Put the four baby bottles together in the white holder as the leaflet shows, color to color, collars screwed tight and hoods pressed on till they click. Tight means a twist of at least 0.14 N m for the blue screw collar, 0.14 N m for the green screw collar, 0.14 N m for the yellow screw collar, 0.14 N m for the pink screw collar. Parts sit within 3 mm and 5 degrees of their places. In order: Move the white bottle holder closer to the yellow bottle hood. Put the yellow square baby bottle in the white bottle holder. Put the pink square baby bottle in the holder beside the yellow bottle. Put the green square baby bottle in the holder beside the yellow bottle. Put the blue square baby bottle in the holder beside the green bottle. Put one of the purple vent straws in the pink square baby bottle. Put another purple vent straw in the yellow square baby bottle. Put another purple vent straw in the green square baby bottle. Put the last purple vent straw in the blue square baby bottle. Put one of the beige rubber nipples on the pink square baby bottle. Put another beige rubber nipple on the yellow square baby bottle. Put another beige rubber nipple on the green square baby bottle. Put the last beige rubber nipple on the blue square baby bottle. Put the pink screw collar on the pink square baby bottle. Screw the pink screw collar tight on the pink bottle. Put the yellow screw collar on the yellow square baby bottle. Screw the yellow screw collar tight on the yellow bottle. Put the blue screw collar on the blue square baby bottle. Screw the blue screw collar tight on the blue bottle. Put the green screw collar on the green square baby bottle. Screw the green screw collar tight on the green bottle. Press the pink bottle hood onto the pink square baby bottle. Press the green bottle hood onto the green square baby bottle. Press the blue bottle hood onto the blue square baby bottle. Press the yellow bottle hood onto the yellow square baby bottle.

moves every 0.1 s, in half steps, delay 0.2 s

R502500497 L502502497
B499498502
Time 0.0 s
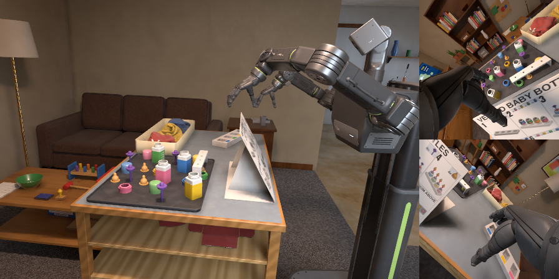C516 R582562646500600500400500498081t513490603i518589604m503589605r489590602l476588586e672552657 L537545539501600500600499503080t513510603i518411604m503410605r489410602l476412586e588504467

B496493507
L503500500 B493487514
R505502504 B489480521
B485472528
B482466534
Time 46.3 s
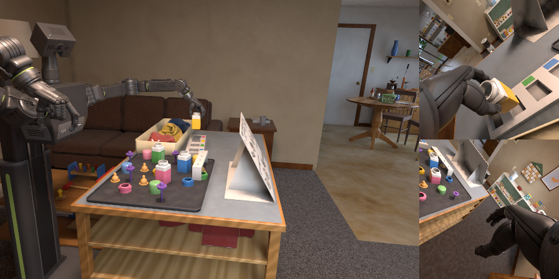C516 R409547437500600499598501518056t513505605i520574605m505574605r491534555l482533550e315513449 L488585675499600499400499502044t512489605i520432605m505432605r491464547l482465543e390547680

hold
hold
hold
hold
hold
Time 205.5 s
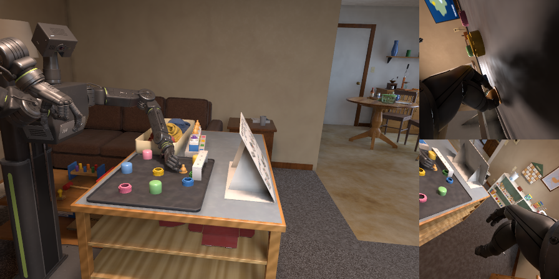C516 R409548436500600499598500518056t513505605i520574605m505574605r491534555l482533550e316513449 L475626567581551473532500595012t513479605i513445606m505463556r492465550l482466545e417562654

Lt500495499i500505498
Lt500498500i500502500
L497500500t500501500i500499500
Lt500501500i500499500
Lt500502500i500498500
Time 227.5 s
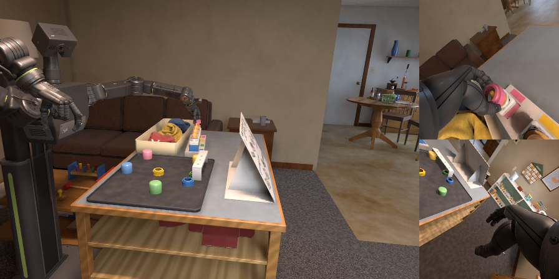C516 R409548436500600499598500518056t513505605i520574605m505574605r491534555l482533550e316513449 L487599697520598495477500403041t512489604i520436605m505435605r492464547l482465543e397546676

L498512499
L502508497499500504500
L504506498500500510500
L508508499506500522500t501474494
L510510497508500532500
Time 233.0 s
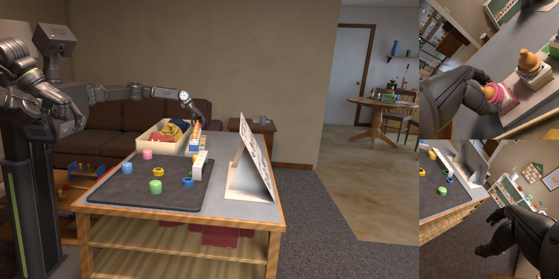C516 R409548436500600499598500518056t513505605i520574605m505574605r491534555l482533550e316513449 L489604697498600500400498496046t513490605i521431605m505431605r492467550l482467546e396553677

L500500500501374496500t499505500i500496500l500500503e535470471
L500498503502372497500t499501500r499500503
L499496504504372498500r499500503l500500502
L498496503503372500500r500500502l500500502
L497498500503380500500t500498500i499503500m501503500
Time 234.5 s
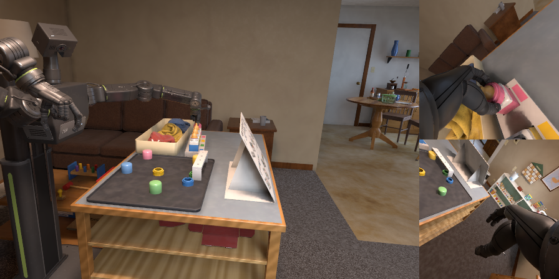C516 R409548436500600499598500518056t513505605i520574605m505574605r491534555l482533550e316513449 L489604697501600500501500400041t512487604i520433605m505433605r492467552l483467548e414550659

Lt503474494r500500498l500500498
L498502499500506500500
L497502500500540500500r500499498l500500498e467478543
L499502502500580500500
L497504500499610502500
L497504498497622500500r499499499l500499499
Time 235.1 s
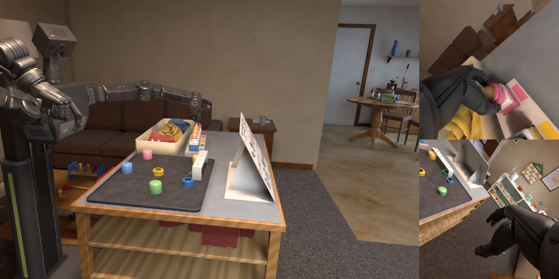C516 R409548436500600499598500518056t513505605i520574605m505574605r491534555l482533550e316513449 L489604697500600500490500400041t512488605i521434605m506434605r492466549l482467544e410548664

L500504497498626499500
L500502497498628499500
L500502497500628497500
L498502499500628497500
L499504502500626497500
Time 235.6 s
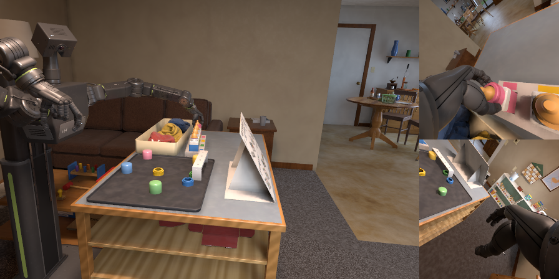C516 R409548436500600499598500518056t513505605i520574605m505574605r491534555l482533550e316513449 L489604697498600499418498443041t512488605i520434605m505434605r491465548l482466543e395549678

L499504502500620497500t502480496i498510498m500510497r500499499l500499500
L500502500498588496500t500493499i499504499m500503499l500499500
L500502497498542496500t499500500i500499500m500499500r500501500l500501500
L498502499498478499500t500501500i501498500r500501501l500501500
L497502500500426500500t500501500i500498500m500498500
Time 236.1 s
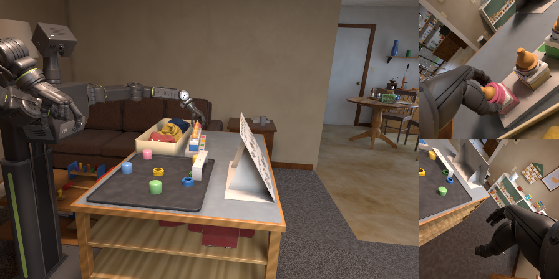C516 R409548436500600499598500518056t513505605i520574605m505574605r491534555l482533550e316513449 L489604697499600501401498515042t513489605i520434605m505434605r491464547l482465543e398554676

L497502500498394499500t500501500i500497500m500497500e467464523
L498500499500380497500t500505500i500495500m500494500r500500501l501500501
L500500497500376497500t501506500i500494500m500494500r500500503
L500498500502374497500t501504500r500501503l501501504
L500498503502374497500r500500502l500501503
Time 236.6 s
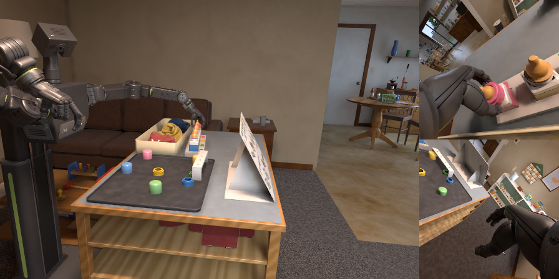C516 R409548436500600499598500518056t513505605i520574605m505574605r491534555l482533550e316513449 L488605697498600499407498463052t512494605i520429605m505429605r491465549l482466544e394550678

L499498504504372498500r500502503e574484433
L498500503503372500500t500499500l500500501
L497498500503378500500t500497500i500504500m500503500r500500504l500500503
L498498496502412501500t500492500i500509500m500508500
Lt500488500i500513500m500512500
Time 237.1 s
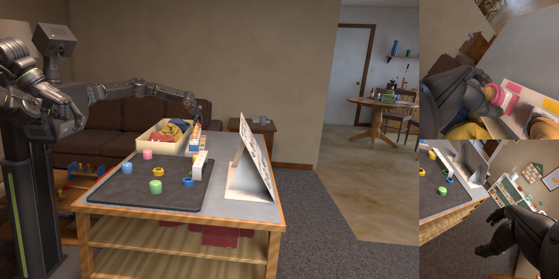C516 R409548436500600499598500518056t513505605i520574605m505574605r491534555l482533550e316513449 L489605697500600499463499407058t513496605i520426605m505426605r492467553l482467547e405547670

L495502496502480501500t500489500i500505500m500510500
L496502499502500501500t500501500i499500500m500499500
L497502500500538500500t501491499i499504500m500503499r500500499l501500500
L497502500500578500500t502481497i499510499m500508498r500500497l501500498
L498502499498608499500t502474495i499514498m500512497
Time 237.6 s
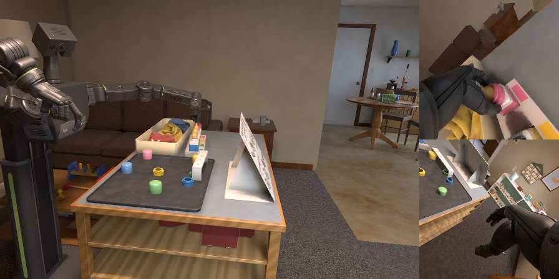C516 R409548436500600499598500518056t513505605i520574605m505574605r491534555l482533550e316513449 L489604697501600500500500400044t512490605i520434605m505434606r492466556l482467550e414550659

L497502498498622499500l501500498e415488584
L497502498498626499500t502473494i498515497m499514496r500500498l500500498
L498502496498628499500r500500498
L500502497498628499500r500500498l500500498
L498502499498628499500
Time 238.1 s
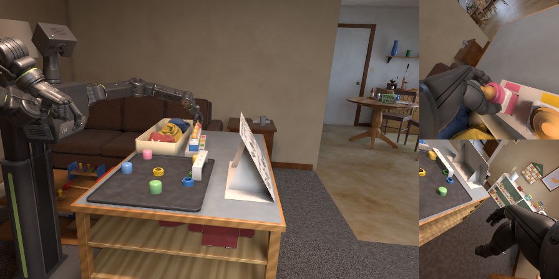C516 R409548436500600499598500518056t513505605i520574605m505574605r491534555l482533550e316513449 L489605697499600499436499423041t513488605i520435605m505435605r492466552l483467547e399547674

L499502502500628497500m501512497r500500498l500499498
L499502502500620497500t501479496i500511498m501509498l500500499
L500502500498588496500t500493499i500504499m500503499r500499500
L500502497498542496500t500501500i500499500m499500500r500500501l500500501
L498502499500478497500t500501500m499499500l500500501
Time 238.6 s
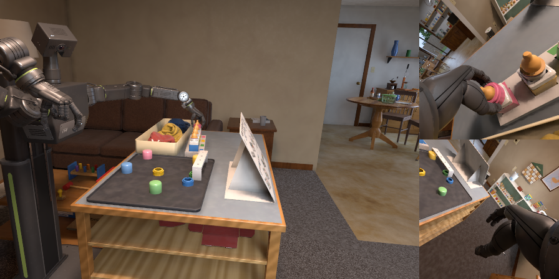C516 R409548436500600499598500518056t513505605i520574605m505574605r491534555l482533550e316513449 L489605697498600501400498510041t513489605i520435605m505435605r492466549l482467544e398554676

Re502498501 L497502500500426500500t500501500i499498500m500498500e461470528
L496500499498392499500t500501500i499497500m500497500
L497500498500380497500t500505500i500494500m500494500r500500501l500500501
L498500499501376496500i500493500m501493500r500500503l501501502
L500500500502374497500t500503500i501496500l501501502e536470470
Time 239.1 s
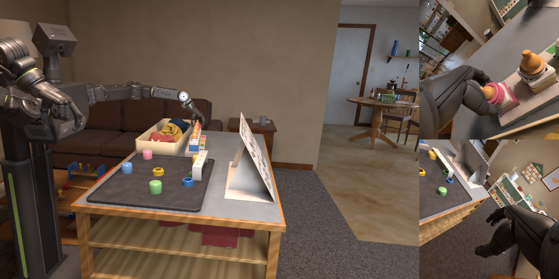C516 R409548436500600499598500518056t513505605i520574605m505574605r491534555l482533550e316513449 L489605697498600500401498488047t513492605i519432605m504432605r492466550l482467545e395552678

L502498501502374497500r500499503l501501502
L500496503502372497500r500500502
L499498502503372500500l500500501
L497500500503378500500t500498500i500503500m500503500r500500501l500499502
L498500496502412501500t500492500i500509500m500508500
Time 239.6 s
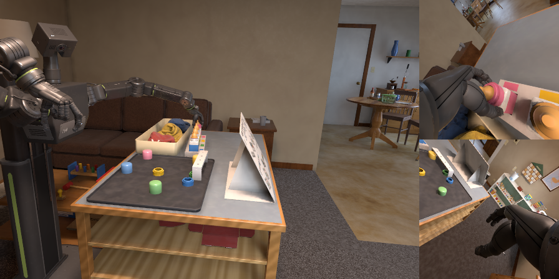C516 R409548436500600499598500518056t513505605i520574605m505574605r491534555l482533550e316513449 L489605697500600498447499415057t512496605i520426605m505426605r492466554l483468548e401547673

L496502495t500489500i500512500m500512500
Lt500489500i500505500m500510500
L494502498500494500500t500501500m500499500
L496502499t501491499i499504499m500503499r500500499l500500499
Lt502481497i499510499m500508498r500500497l500500498
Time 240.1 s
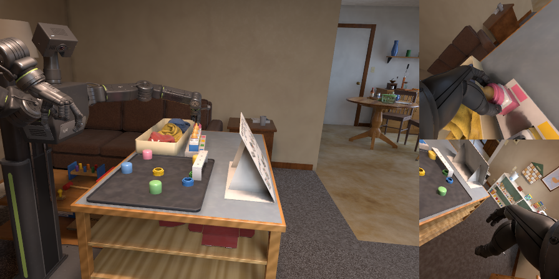C516 R409548436500600499598500518056t513505605i520574605m505574605r491534555l482533550e316513449 L489604697501600500501500400043t512490605i520434605m505434606r492466555l482467550e414550659

Lt503474495i498513498m500512497
Lm500512497l501500498
Lt502474494i498515497m500515496r500500498l501500498
Lr500500498
Lr500500498l500500498
Lr500500498l500500498
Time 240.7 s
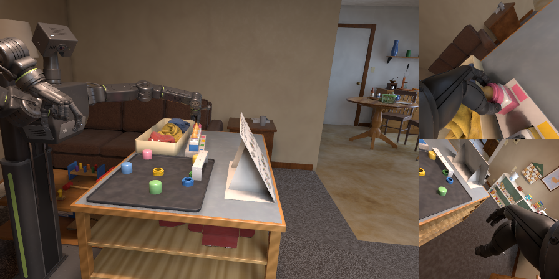C516 R409548436500600499598500518056t513505605i520574605m505574605r491534555l482533550e316513449 L489605697501600500501500400041t512488605i520435605m505434605r492466551l483467546e414550659

L496502499
Lr500500498l500500498
hold
hold
L497504500500540500500m499514496r499499499l500499499e469478540
L497504500500580500500
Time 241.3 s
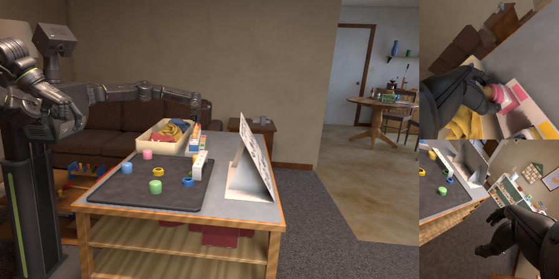C516 R409548436500600499598500518056t513505605i520574605m505574605r491534555l482533550e316513449 L488605697501600500501500400041t512488605i520435605m505434605r492466548l482467544e414550659

L496504499499612502500
L496504499499622502500
L498504499498626499500
L498504499498628499500r500499499l500499500
L497504500500628497500
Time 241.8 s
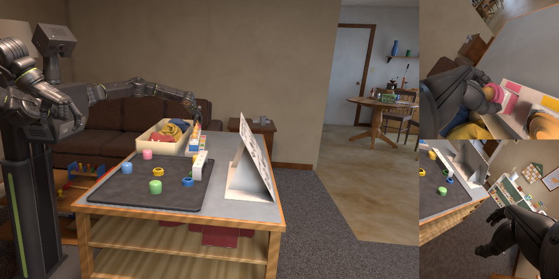C516 R409548436500600499598500518056t513505605i520574605m505574605r491534555l482533550e316513449 L489605697499600499444499417041t514488605i520435605m504435605r491465548l482466543e402547672

L496502502500628497500
L498502503500628497500
L498502503500620497500t500480496i499511498m501510498r500499500
L499502502498588496500t500493499i500504499m500503499r500499500
L498502499498542496500t500501500i500499500m500499500r500501500
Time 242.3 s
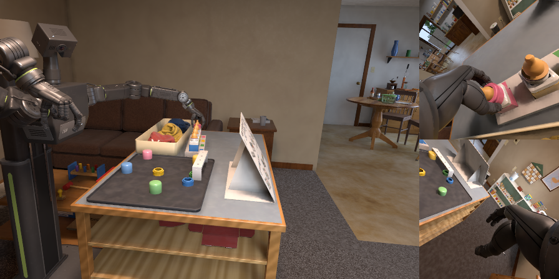C516 R409548436500600499598500518056t513505605i520574605m505574605r491534555l482533550e316513449 L489605696498600500400498502041t514488605i520435605m504435605r491464547l482465543e396553677

L498502499500478497500i500498500r500501500
L497502500500426500500t500501500i500498500m500498500
L497502500500392500500t500501500i500498500m500498500e466462522
L498500499500380497500t500505500i500495500m500494500r500500501l500501501
L498500499501376496500t499506500i500493500m500492500r500502502l500500502
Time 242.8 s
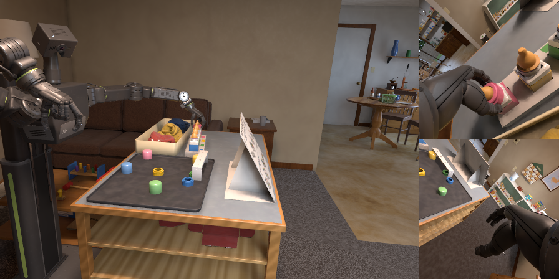C516 R409548436500600499598500518056t513505605i520574605m505574605r491534555l482533550e316513449 L488605697498600500401498488046t514491605i520432605m504432605r492465547l482465543e394552678

L500498500501374496500t499504500i500495500m501494500r500501505l500501503
L500498503502374497500m501499500l501502503
L500498503504372498500r500500503l501501504e577486433
L499498502503372500500t500499500r500500502
L498498499503380500500t500498500i500503500m500503500r500500503l500500503
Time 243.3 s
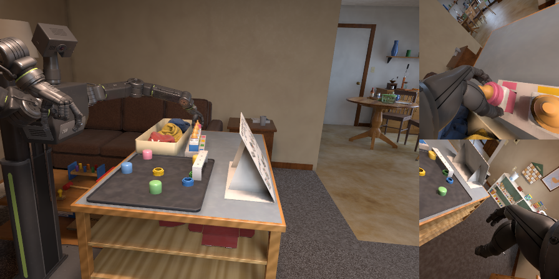C516 R409548436500600499598500518056t513505605i520574605m505574605r491534555l482533550e316513449 L488605697500600498439498421058t513496605i520426605m505425605r492466552l482467547e398548676

L496500495502412501500t500493500i500509500m500508500
Lt500489500i500512500m500512500
Lt500489500i500505500m500510500
L496502499500500500500t500501500m500499500
L497502500500542500500t501492499i499504499m500503499r500500499l500500499
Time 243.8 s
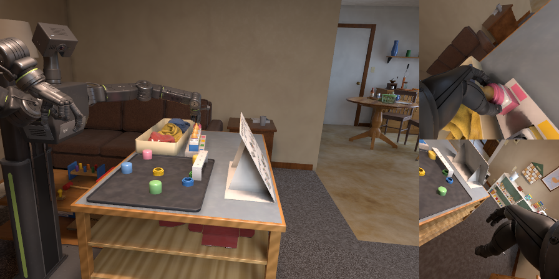C516 R410548436500600499598500518056t513505605i520574605m505574605r491534555l482533550e316513449 L489605697501600500500500400043t513490605i520435605m505434605r492466555l482467550e413550660

L497504500500586500500t501482497i499510499m500509498r500500498l500500498
L497504500500620500500t501474495i499513498m499513497r500500497l501500498e408482596
L497502498498632499500l501500498
L497502498498612499500t500474494i498515497m500514496r500500498l501500498
L497502498498586499500r500500498l500500498
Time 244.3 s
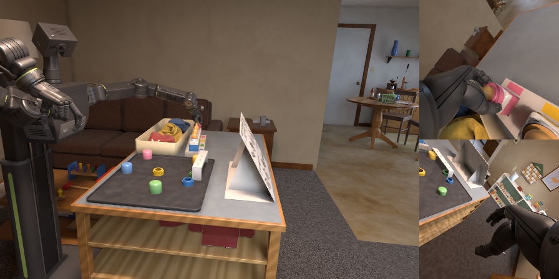C516 R409548436500600499598500518056t513505605i520574605m505574605r491534555l482533550e316513449 L489605697500600500455500411041t514488605i520435605m505434605r492466553l482467548e405548669

L498502499498564499500r500500498l500500498
L497502500498554499500
L497502500498552499500r500500498l500499498
L497500500501552498500
L497502500500552500500
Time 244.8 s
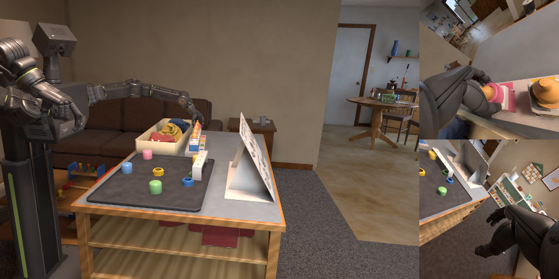C516 R409548436500600499598500518056t513505605i520574605m505574605r491534555l482533550e316513449 L489605696500600499412499452040t514488605i520435605m505434605r492467550l482467545e394550679

L497502500500548500500t498474493r500499499l500499499
L498502499498540499500
L497500498498530499500t495474493l500499499e500498497
L497502498498522499500
L498500499500518500500t496474494r500499499
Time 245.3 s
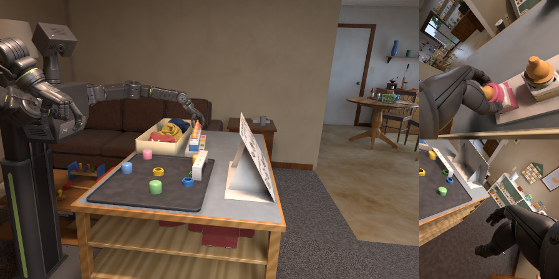C516 R409548436500600499598500518056t513505605i520574605m505574605r491534555l482533550e316513449 L489605697500600500402499480040t515488605i520435605m505435605r492466548l482465544e393552679

L498500499500498500500
L498500499500494500500
Lt493474493i500515497r499499499
hold
hold
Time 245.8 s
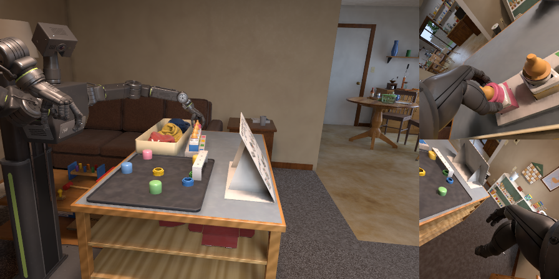C516 R409548436500600499598500518056t513505605i520574605m505574605r491534555l482533550e316513449 L489605697500600499401499484040t516488605i519435605m505435605r492465547l482465543e394551679

Lt495478495i499512498m501511497
Lt497490499i500505499m500505499
Lt500501500i500499500m500499500
Li500499500
Lt500501500i500498500m500498500
Lt499502500i500498500m500498500
Lt499504500i500496500m500496500r500500501
Lt498508500i500491500m500491500l500500502
Lt498507500i500491500m501491500r500502505l500502504
Lt498504500r500501503l501503504
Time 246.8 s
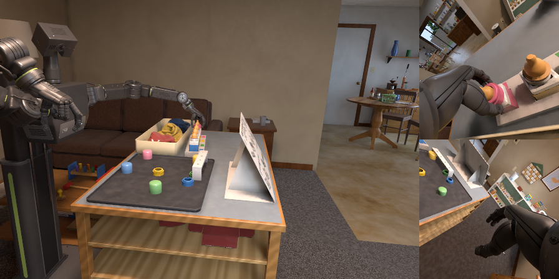C516 R409548436500600499598500518056t513505605i520574605m505574605r491534555l482533550e316513449 L489605696500600499401500484050t515493605i520431605m505430605r491464547l482465543e394551679

Lr500501505l501501504
Lt499500500l500500502
Lr500500504l500500502
L497486498r500500502
L495466496
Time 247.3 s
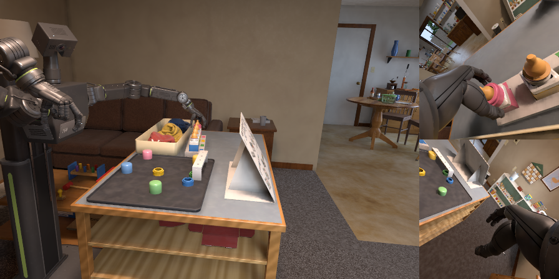C516 R409548436500600499598500518056t513505605i520574605m505574605r491534555l482533550e316513449 L489605696500600499401499484063t513499605i520423605m505423605r491466553l482467548e394551679

L494436485
L489412469l500500501
L481406440500502500500
L473416414500504500500
L467438389500506500500
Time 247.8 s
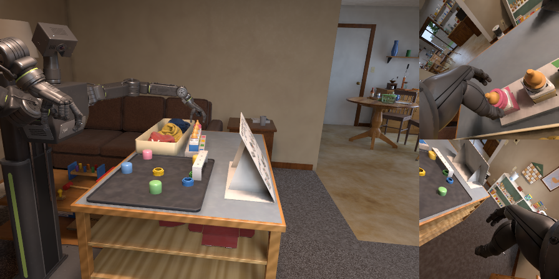C516 R409548436500600499598500518056t513505605i520574605m505574605r491534555l482533550e316513449 L488594693500600499401500484063t513499605i520423605m505423605r491466555l482467550e392549680

L464462374500508500500
L461482364499508502500l501500500
L460496358499508502500e493490502
L459506357499508502500e501490498
L457512359e506486495
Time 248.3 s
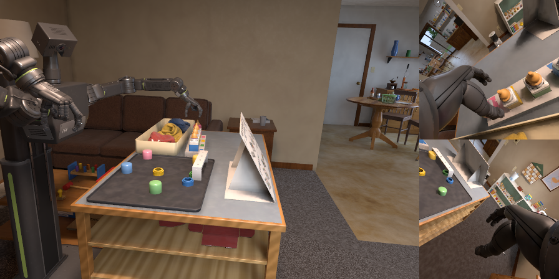C516 R409548436500600499598500518056t513505605i520574605m505574605r491534555l482533550e316513449 L482584670500600500401500488063t513499605i520423605m505423605r491466555l482467550e385546683

L456516360499506502500
L456518360499508502500
L456518360499508502500
L458518361499508502500
L458516361499508502500e550478465
